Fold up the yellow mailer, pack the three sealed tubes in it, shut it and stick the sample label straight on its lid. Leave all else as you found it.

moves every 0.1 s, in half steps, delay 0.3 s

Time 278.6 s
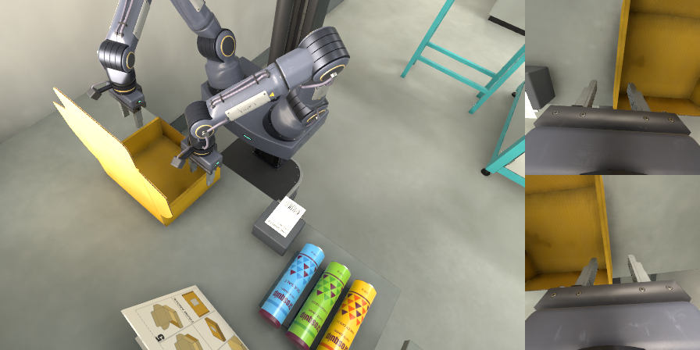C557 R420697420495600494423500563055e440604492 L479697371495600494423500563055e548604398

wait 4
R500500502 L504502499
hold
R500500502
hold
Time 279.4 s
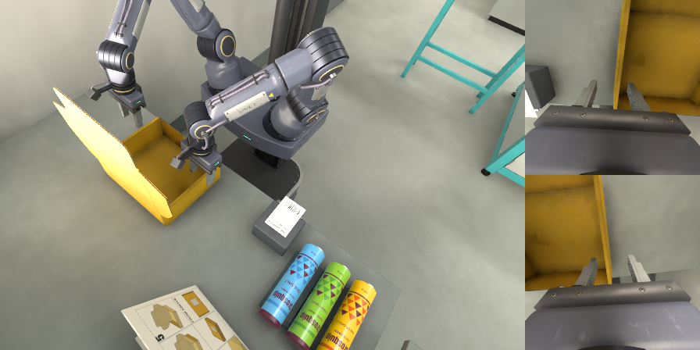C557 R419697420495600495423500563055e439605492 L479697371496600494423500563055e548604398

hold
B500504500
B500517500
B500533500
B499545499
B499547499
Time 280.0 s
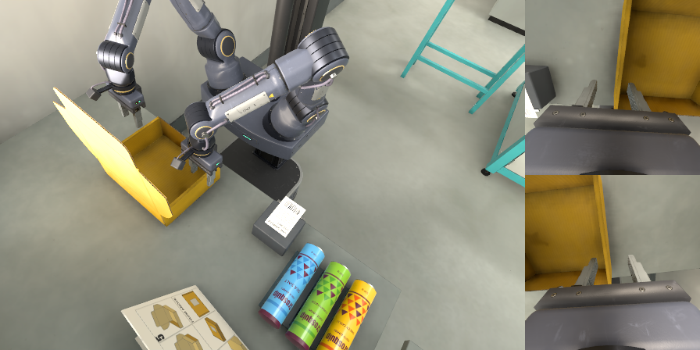C557 R419697420495600495423500563055e440605492 L479697371496600494423501563055e548604397

B499541500
B500527500
hold
hold
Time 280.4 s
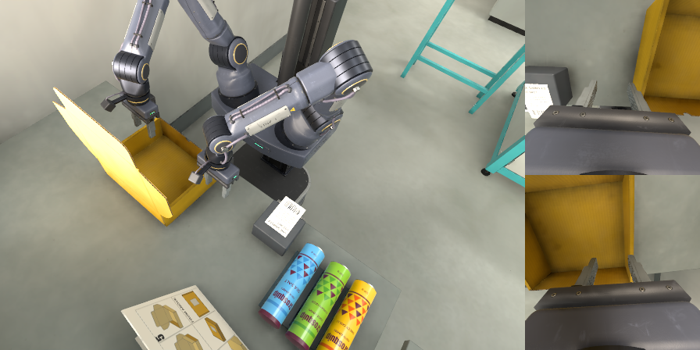C557 R433697410495600495423499563055e453605482 L493698360496600495423500563055e561604387

hold
hold
hold
hold
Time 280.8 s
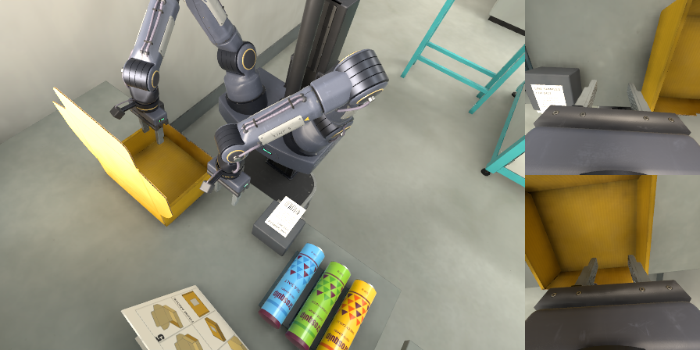C557 R437697406495600495423499564055e458605477 L497697357496600494423500564055e566604383

hold
R494498510498498500496 L536496470500500500503
R484496520499496502487 L571494439502498500506
R470492538495492503500 L592492421504498499500
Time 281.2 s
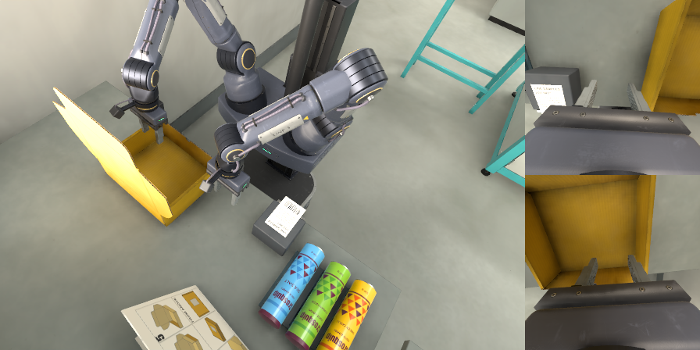C557 R438697406495600495423499564055e458605477 L497697356496600494423500564055e566604383

R459492551493490504477 L588496424503498497510
R450490562493488504500 L586498425
R446490565493488504482 L586498425501498498513
R443490570491486506500 L588498422501498498500
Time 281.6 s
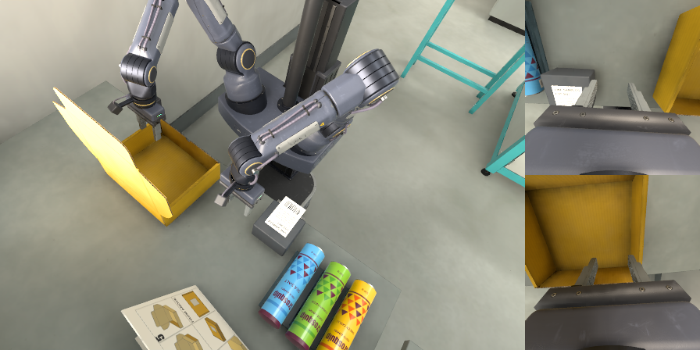C557 R434696410494600493421500561055e459604481 L509697346496600496422500563055e573604382

R445490567491486506489 L584498425501498498503
R443490570491486506500 L586498425501498498500
R443488570491486504489 L586500425501496498504
R443488570491486504500 L588500424
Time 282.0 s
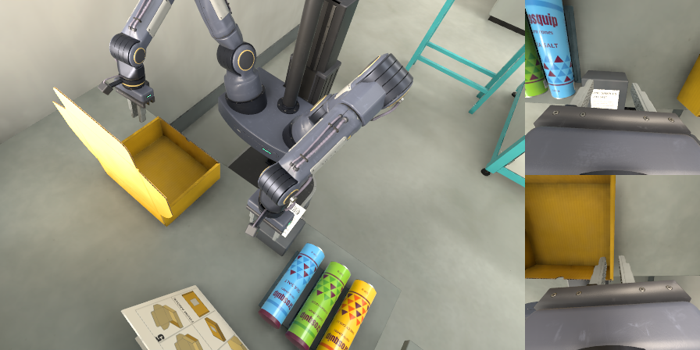C557 R423695423492599486416500554022e463602492 L527696330498600497422500562068e580605380

R446490563493488506500 L580500431502498500500
R467494541495492505500 L553500458
R488496517 L521500484
hold
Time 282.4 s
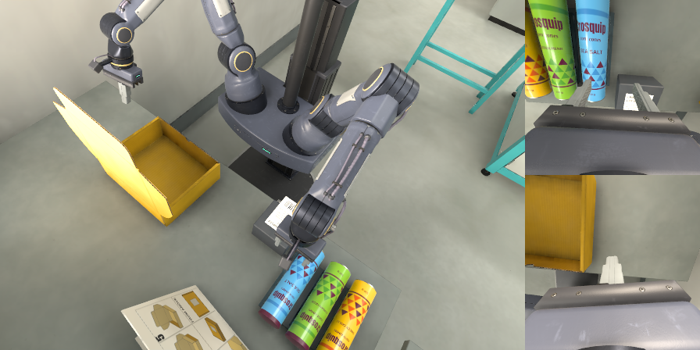C557 R411692438490597479411501545000e467601499 L545696314499600499420500560075e583608376

hold
hold
hold
L499498502
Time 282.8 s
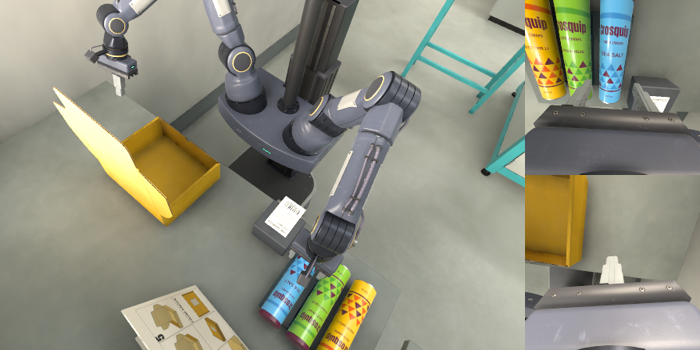C557 R406692443489596476409500541000e468600500 L552697308499600500420500560075e584609374

L499496502
hold
hold
hold
L487538481
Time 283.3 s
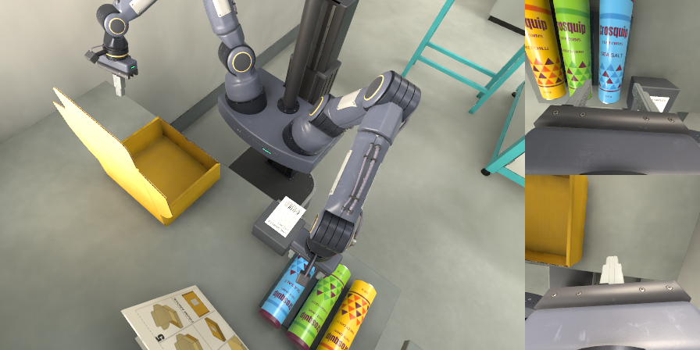C557 R406692443489597476409500542000e468600500 L551696308500600500420500560075e584609374

L474574463501498498500
L477590465501498498500
L489580480
L499570494
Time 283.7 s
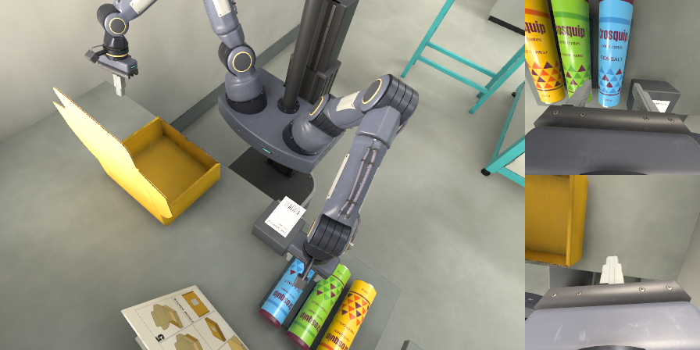C557 R406692443489597476409500542000e468600500 L549701305500600500420500560075e583610372

L500562500
L500538502
L500514502
hold
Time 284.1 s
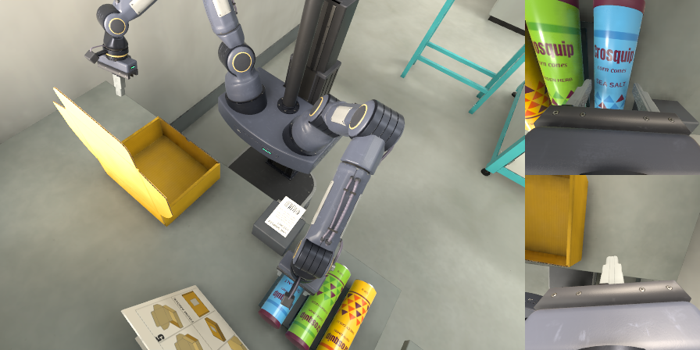C557 R406692443489597476409500542000e468600500 L547718301501600500420500559075e577619362

L502498501500500500483
hold
L500498502
hold
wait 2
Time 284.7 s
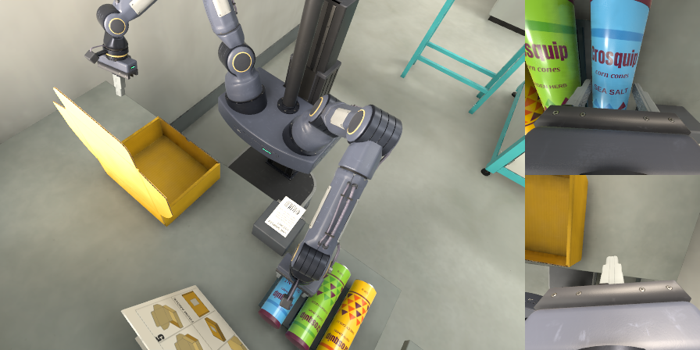C557 R406692443489597476409500542000e468600500 L547722301501600500420500559075e576621360

hold
L500498502500500500492
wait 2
L500452500
L500408500
L500384502
L496394509498502500500
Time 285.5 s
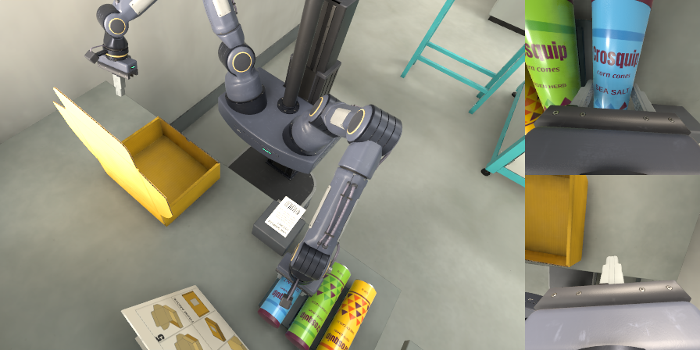C557 R406692443489597476409500542000e468600500 L547722301501600500420500559066e576621360

L472414530498514500500
L450442554496526499500
L434472572494534500500
L429488578494536500500
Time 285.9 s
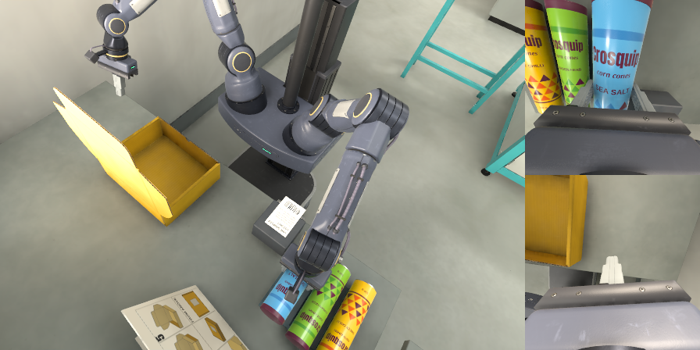C557 R406692443489597476409500542000e468600500 L546701302500600500420501560066e579614367

L427496578496536499500
L427498578494536500500
L427498578494536500500
L424498577494536500500
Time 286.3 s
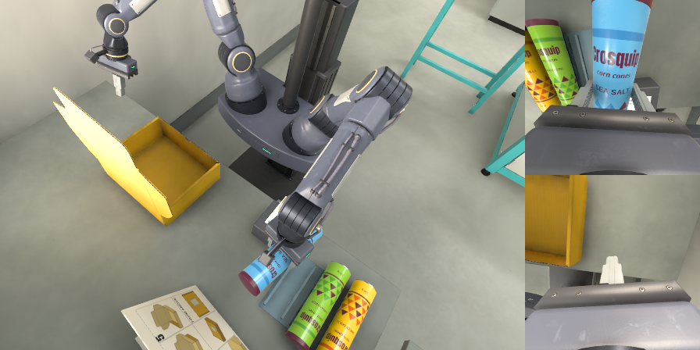C557 R406692443489597476409500542000e468600500 L534694315500600495435504576066e579608376

L423498573494536500500
L421500571494538500500
L419500570494536500500e468504498
L417500570494538500500
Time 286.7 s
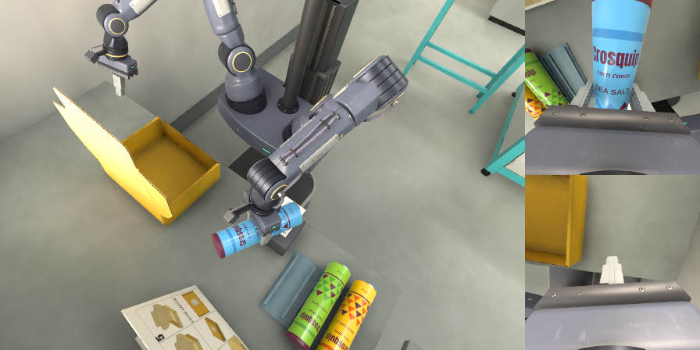C557 R406692443489597476409500542000e468600500 L518694331500600491457508590066e576605380

L416498566494538501500
L415498565494536501500
L411500564494536500500
L408502562494538500500
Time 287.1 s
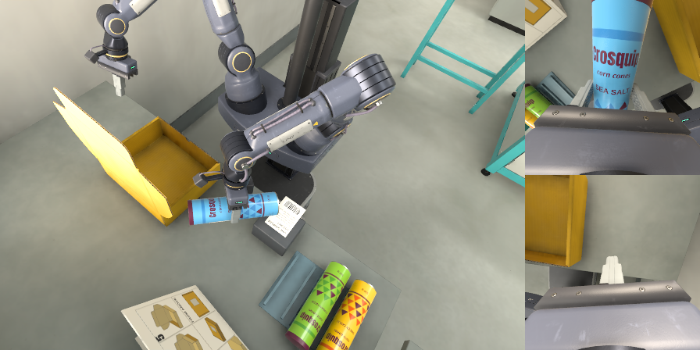C557 R406692443489597476409500542000e468601500 L500694346497599486483513598066e569605380

L407502558494538500500
L409500556494536500500
L405500557494538500500
L407502556494538501500
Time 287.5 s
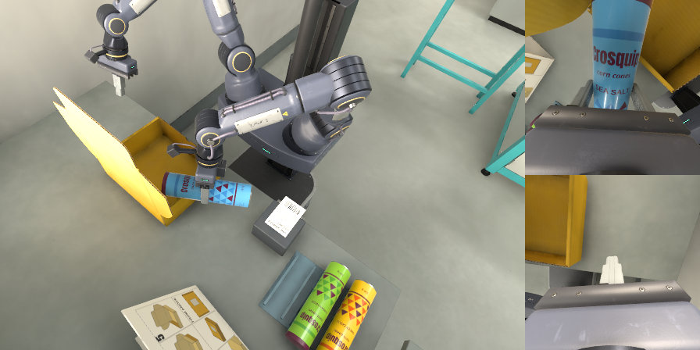C557 R406692443489597476409500542000e468601500 L481695359494598483510517598066e557608381

L406502554494536501500
L406500554492536502500
L406500554492536500500
L414502550494534500500
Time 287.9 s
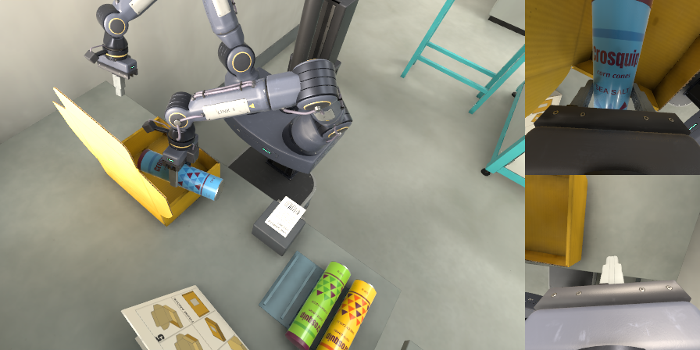C557 R406692443489597476409500542000e468601500 L461695371490598481536521591066e542613382

L446502532496522501500
L483498513
hold
hold
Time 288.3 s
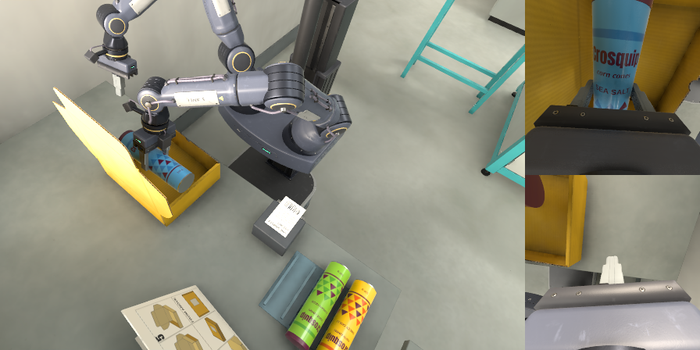C557 R406692443489597476409500542000e468601500 L442696382485597480559525577066e526621388

hold
hold
L504498499
hold
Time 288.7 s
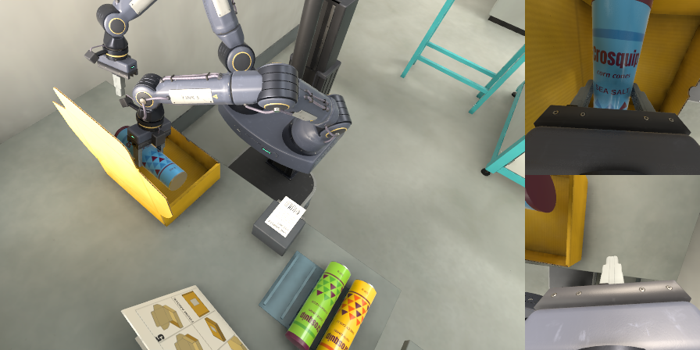C557 R406692443489597476409500541000e468600500 L439696384484597480561526575066e525621389

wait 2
L496542491
L487586481
L486604479
L487588483
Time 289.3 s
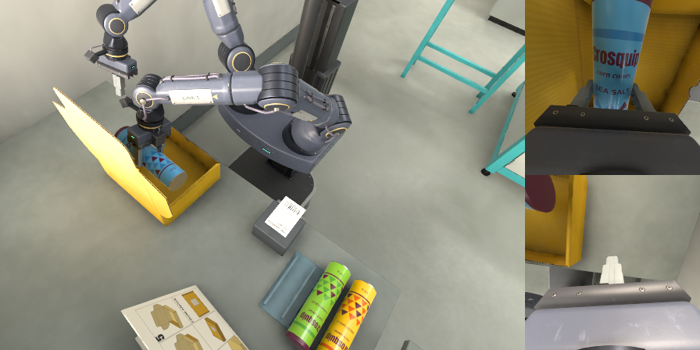C557 R406692443489597476409500542000e468601500 L439697384483597480561526575066e525621389

L493572489e476540485
L499552494500500500510
L501528498500500500507
hold
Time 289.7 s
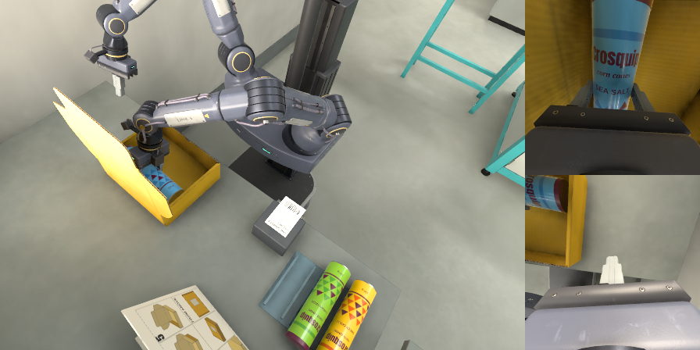C557 R406692443489597476409500542000e468601500 L436717379484597480561526575066e518630386

hold
hold
hold
hold
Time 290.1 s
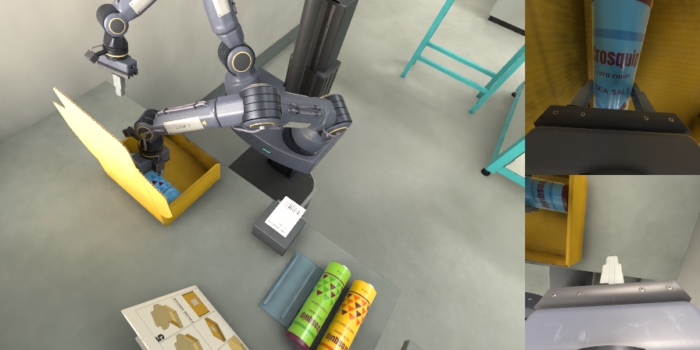C557 R406692443489597476409500542000e468600500 L435722379484597480561526575071e516634385

hold
L511454510
L520412516
L537398507500494502500
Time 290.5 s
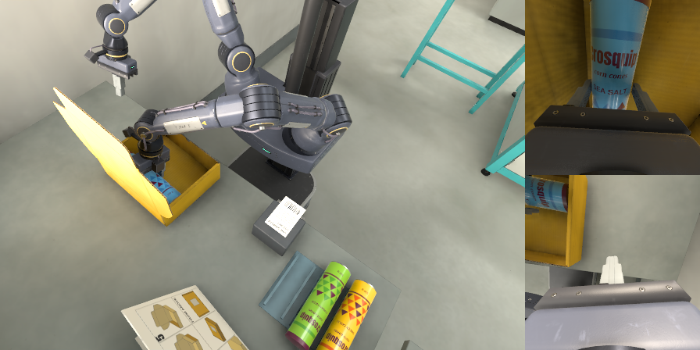C557 R406692443489597476409500542000e468600500 L435722379484597480561526575073e516634385

L555418488502486501500
L574442465504478501500
R502498500 L586468450506472499500
L592482440506468499500
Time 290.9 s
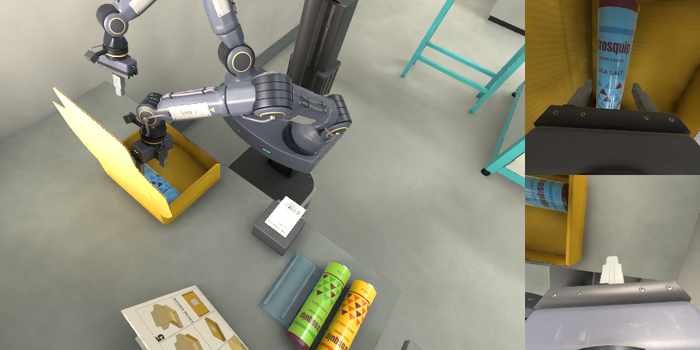C557 R406692443489597476409500542000e468600500 L441707380484597480559526577073e522626386

L593486435506468500500
L595488435506468500500
L595490435506466500500
L592492438506468500500
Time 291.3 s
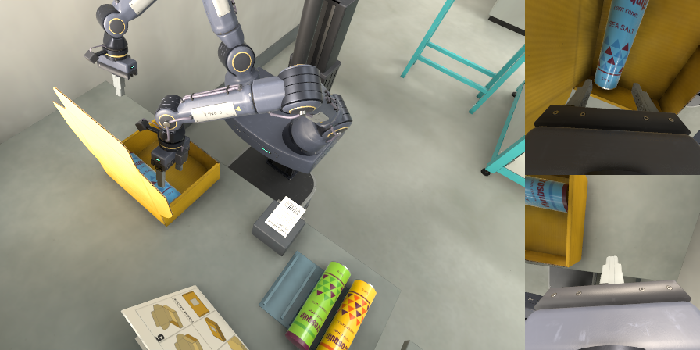C557 R406692443489597476409500541000e468600500 L458700370488597480542523588073e537616382

L594492437506468500500
L596492437506468500500
L594494437506468499500
L592494440506468499500
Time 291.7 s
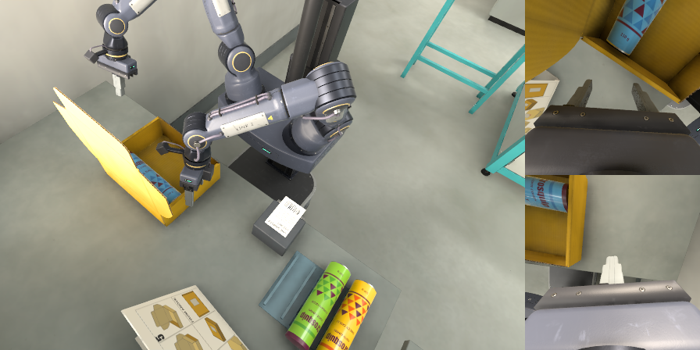C557 R406692443489597476409500542000e468600500 L477698356491598482520519596073e552610379

L594494437506466500500
L596496439506466500500
L594498439506468500500
L592496440504468501500
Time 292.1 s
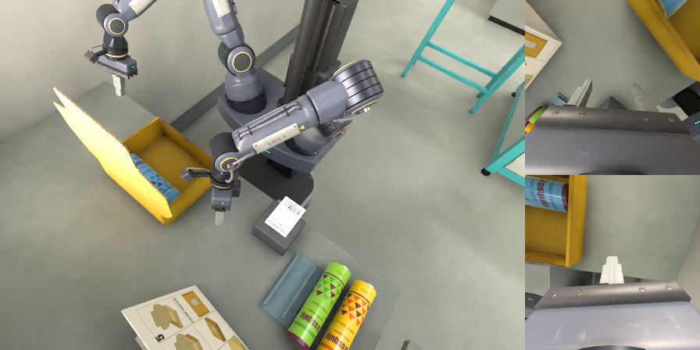C557 R406692443489597476409500542000e468600500 L497697343495599485496515599073e565607378

L592496440504468501500
L596498439506468499500
L596498439506468499500e532508490
L594498439506468500500
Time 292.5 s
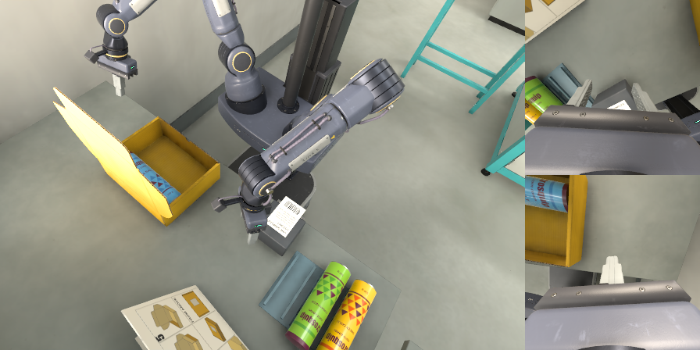C557 R406692443489597476409500542000e468600500 L516697330497599488473510596073e575606378

L594498439504468501500
L593498442504468501500
L594500439506466500503
L593500442506468500500
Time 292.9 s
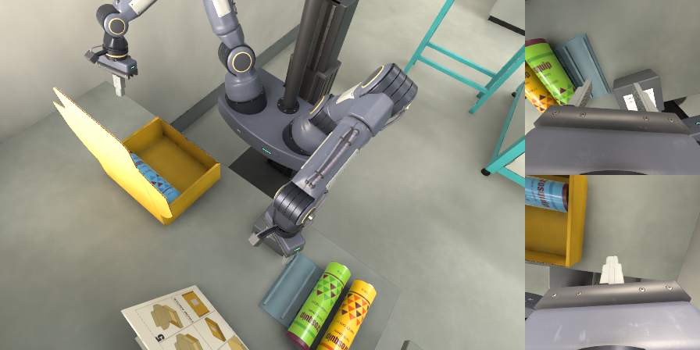C557 R406692443489597476409500542000e468601500 L536696317499600493451506587073e582607377

L593500442504468499500
L592498440504468499500
L587498445506470500500
L557500465504480501500
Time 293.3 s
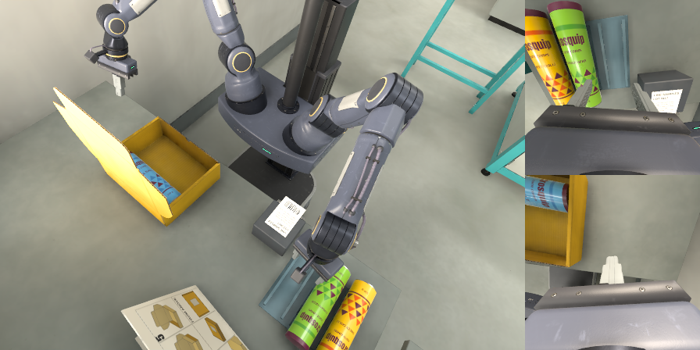C557 R406692443489597476409500542000e468601500 L555697304500600497432502573074e585610373

hold
hold
hold
L500498502
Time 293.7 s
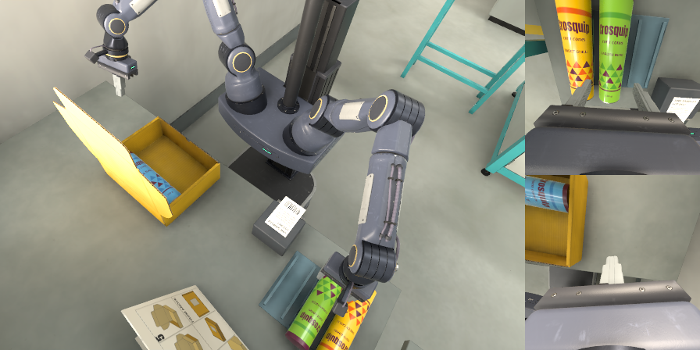C557 R406692442489597476409500542000e468601500 L570697294500600501420499560076e587615367

hold
hold
L499498502
hold
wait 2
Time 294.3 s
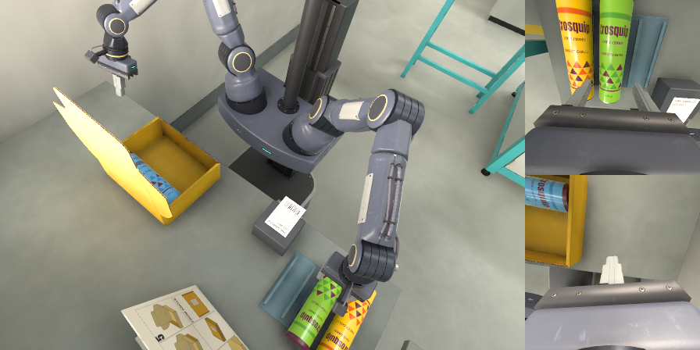C557 R406692443489597476409500542000e468601500 L569697295500600500420500560076e587615367

L487536481
L476572463
L477588465
L489578480
L497570495
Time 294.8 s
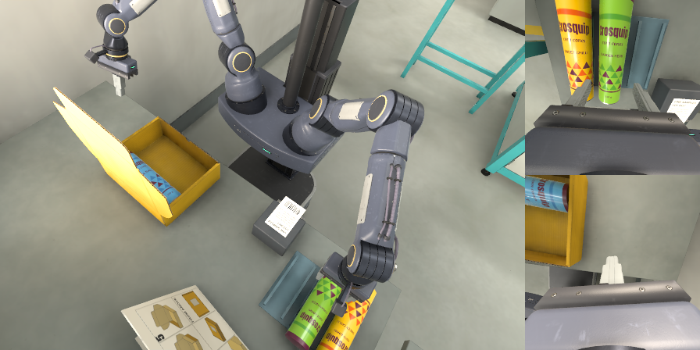C557 R406692443489597476409500542000e468601500 L568699293500600500420500560076e586616365

L500564500
L500538502498500500500
L500514502
hold
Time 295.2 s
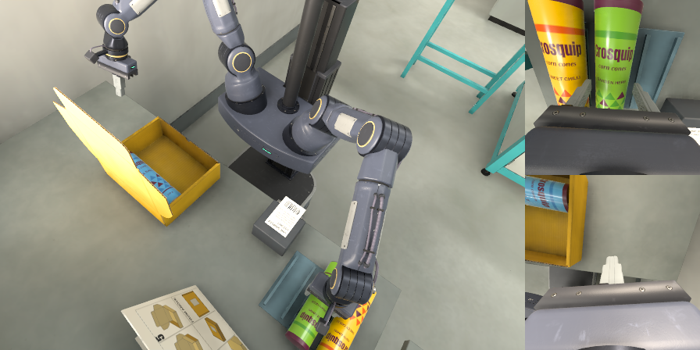C557 R406692443489597476409500541000e468601500 L565716288500600501420500560076e583625357

L500498502500500500482
hold
hold
hold
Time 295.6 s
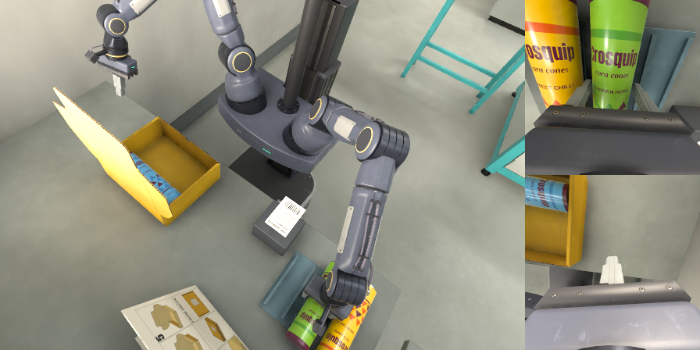C557 R406692443489597476409500542000e468601500 L565722288500600500420500560076e583627355

hold
hold
hold
hold
L502450501
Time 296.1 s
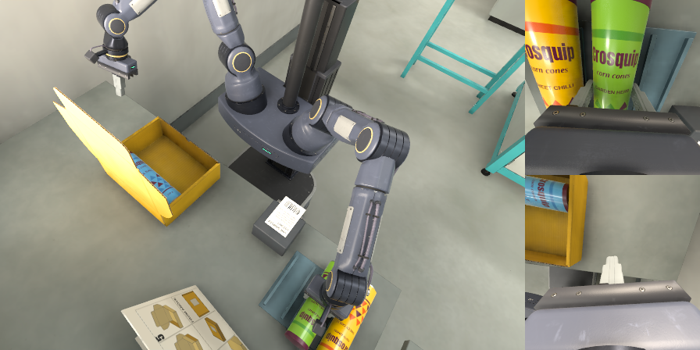C557 R406692443489597476409500542000e468601500 L565722288500600500420500560066e583627355

L500404502
L494380508498502500500
L482394519500506500500
L459422541500516500500
L436450566500526500500
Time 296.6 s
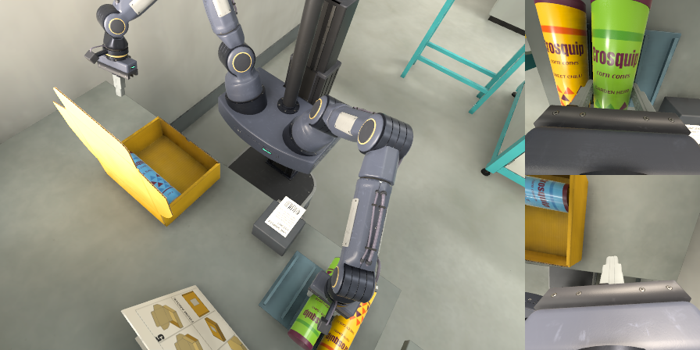C557 R406692443489597476409500542000e468601500 L565709288500600500420500560066e583624358

L423474579500532500500
L421484582500534500500
L421492582502534500500
L420496584502534500500
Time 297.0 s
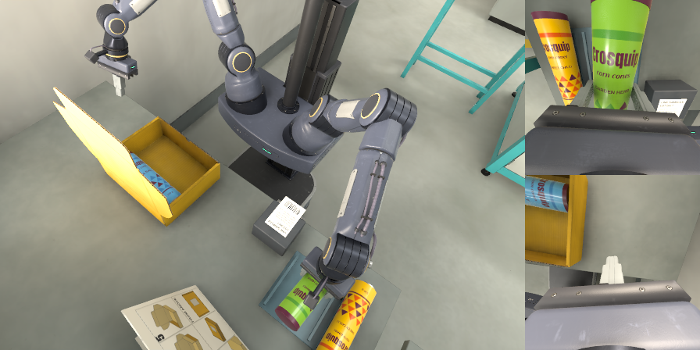C557 R406692443489597476409500542000e468601500 L555695298500600499429500571066e583615367

L420498582500532500500
L418498582500534502500
L420498582500534500500
L421498582500532500500
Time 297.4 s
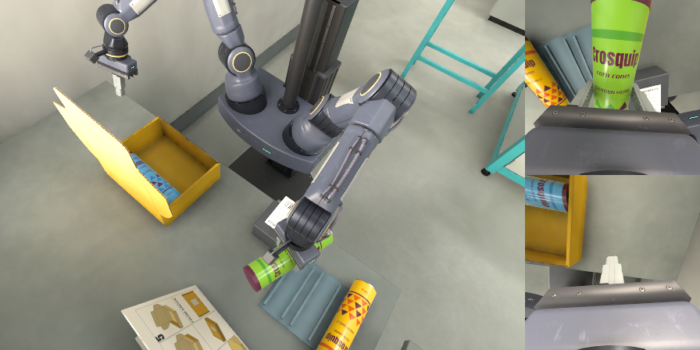C557 R406692443489597476409500542000e468601500 L538694315500600500449501586066e581609374

L420498582500532500500
L419498580502534501500
L417500581502534501500
L420500578500532500500e463506493
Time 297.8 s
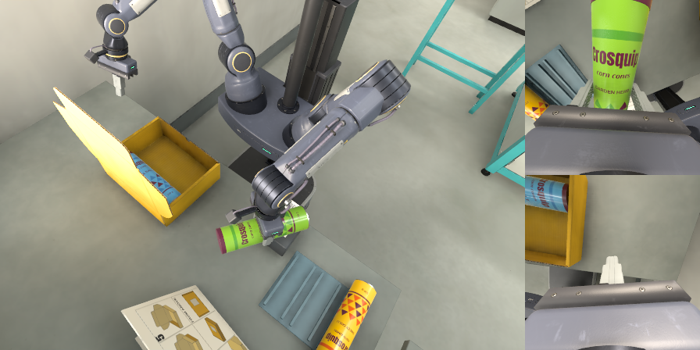C557 R406692443489597476409500542000e468601500 L521694332500600499471501596066e578606378

L419500578500534500500
L417500579500534502500
L418500576500532502500
L418500576500532500500
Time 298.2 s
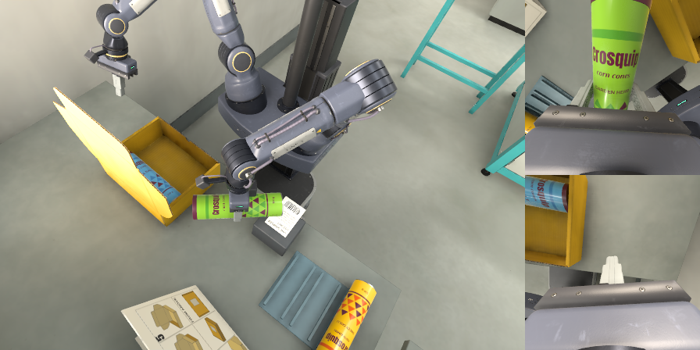C557 R406692443489597476409500542000e468600500 L503694349500600500495500600066e571606378

L414500577500534500500
L416500575500534502500
L416500577500534502500
L414502577500534502500
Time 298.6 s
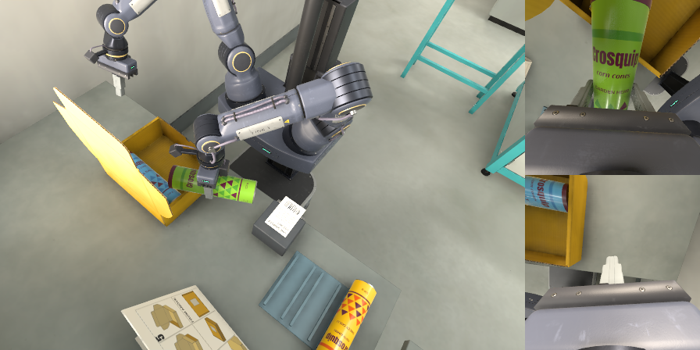C557 R406692443489597476409500542000e468600500 L485695365500600500519500598066e559609377

L416502575500534500500
L414502575500534500500
L417502572500532502500
L424502568500530502500
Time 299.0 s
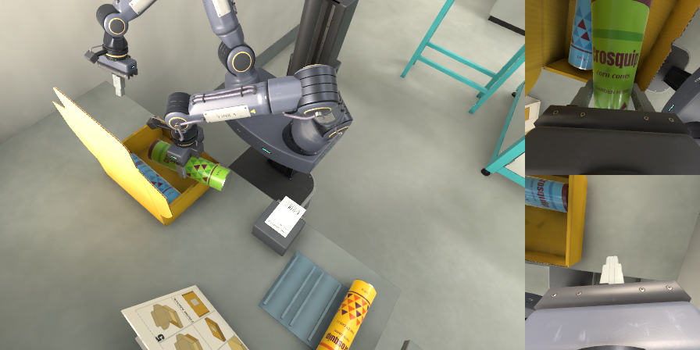C557 R406692443489597476409500542000e468600500 L467695381500600500543500590066e544613380

L452500545500520502500
hold
hold
hold
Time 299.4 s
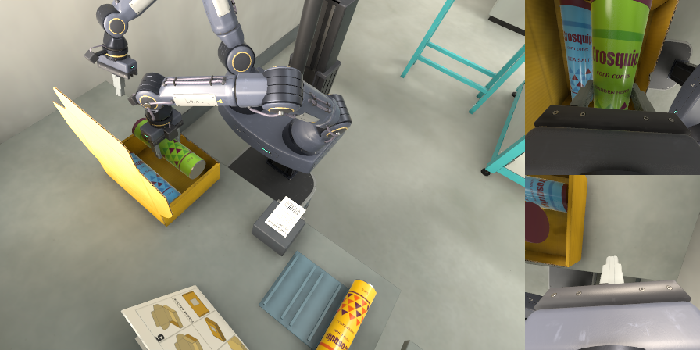C557 R406692443489597476409500542000e468600500 L450696395500600500563500578066e527621386

hold
hold
hold
hold
hold
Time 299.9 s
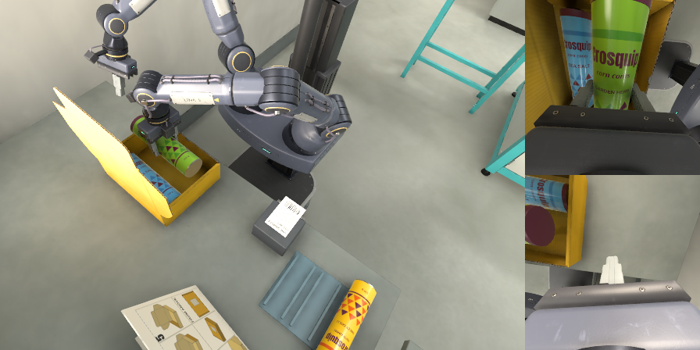C557 R406692443489597476409500542000e468600500 L449696396500600500563500577066e526622387

L504542499
L504586499
L504602499
L502590500
L501568496498500500500
L496548493
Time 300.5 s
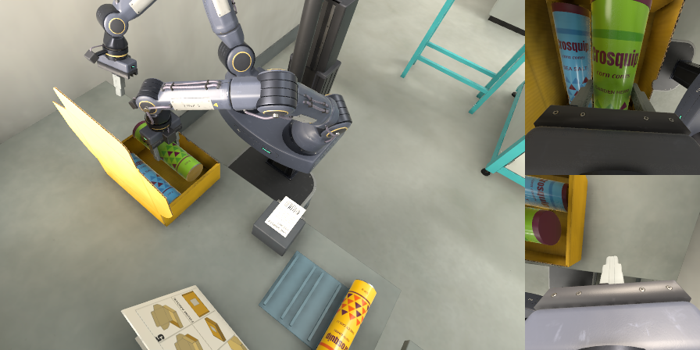C557 R406692443489597476409500542000e468600500 L449705396500600500563500577066e524624386

L490526484
L484508477
L481500472
L482500476500500500490
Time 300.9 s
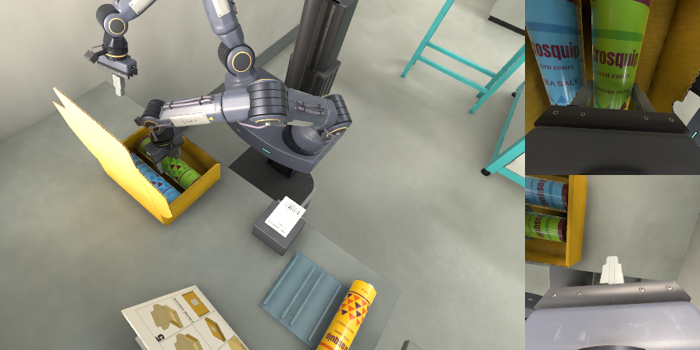C557 R406692443489597476409500542000e468600500 L448721395500600500563500577066e519630384

L490500484
L499498494500500500510
L504498501500500500507e502506493
hold
